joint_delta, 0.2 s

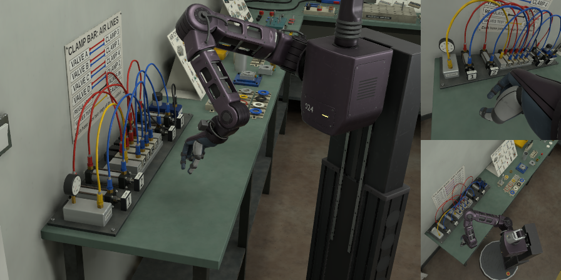R joints 114 19 -139 127 -110 81 26, 439 -139 181, 43 11 -90, 1 -99 -12, 11, tips 12 23 104, 13 55 105, 5 37 62, -9 33 56, -18 33 50. Torso joints 772. Base. Camera 1131 990 924, -50 -74 -45, -84 55 3

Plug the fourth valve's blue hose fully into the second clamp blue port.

R539382479485584503572501t500500500i500500500m500500500r500500500l500500500 B500500500
